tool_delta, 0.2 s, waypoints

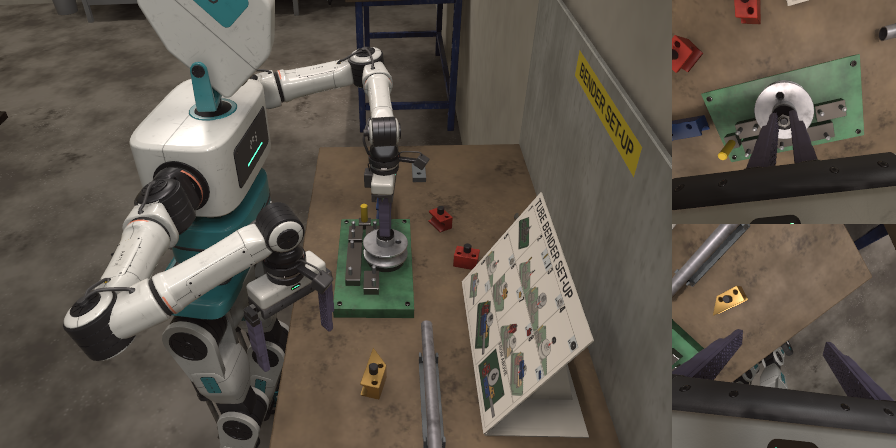R -118 830 752, 0 100 0, -78 0 -63, 128. L 67 907 1171, 0 100 0, -15 0 -99, 18. Base. Camera 1038, -3 60 80, 100 6 0

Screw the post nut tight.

R500500500 L500503500500500554482 B500500500
